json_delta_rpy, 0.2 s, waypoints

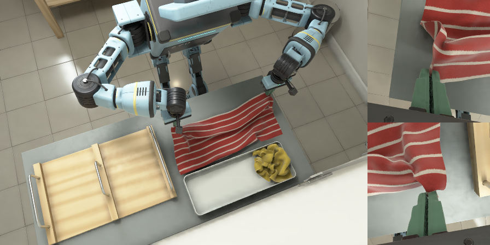R 452 -197 114, 4 0 -100, 0 -100 0, 2. L 453 241 113, 3 0 -100, 0 -100 0, 2. Base. Camera 829 -350 1205, -32 16 -94, 35 94 4

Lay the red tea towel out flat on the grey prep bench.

{"right": {"position": {"x": -23.3, "y": -1.0, "z": -16.0}, "rotation": {"roll": 0.0, "pitch": 3.5, "yaw": 0.0}, "grip": 0.00}, "left": {"position": {"x": -22.3, "y": 0.0, "z": -16.0}, "rotation": {"roll": 0.0, "pitch": 3.5, "yaw": 0.0}, "grip": 0.00}, "base": {"forward": -0.1, "left": 0.0, "turn_left": 0.0}}
